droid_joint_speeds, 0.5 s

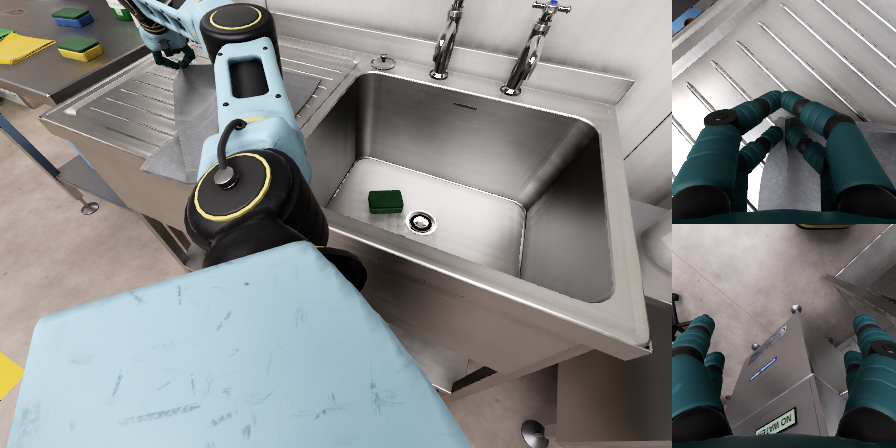R joints 144 54 -126 110 -59 91 136, 418 -242 1033, 0 0 -100, 0 100 0, 112, tips 19 -66 131, 19 66 131, -19 66 131, -19 -66 131. L joints 106 76 75 45 110 60 -128, -27 921 957, 1 63 -78, 100 -1 0, 0, tips 19 3 131, 19 -7 132, -19 -8 133, -19 9 132. Torso joints 610. Camera 77 71 1302, 20 56 -80, 94 -34 0

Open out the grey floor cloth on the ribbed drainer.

[0.00, 0.00, 0.00, 0.00, 0.00, 0.00, 0.00, 0.00, 0.000, 0.000, 0.000, 0.000, 0.000, 0.000, 0.000, 0.000, 0.000, 0.000, 0.000, 0.000, -0.04, -0.48, -0.14, 0.56, -0.03, 0.13, 0.07, 1.00, 0.000, 0.000, 0.000, 0.000, 0.000, 0.000, 0.000, 0.000, 0.000, 0.000, 0.000, 0.000, 0.000]
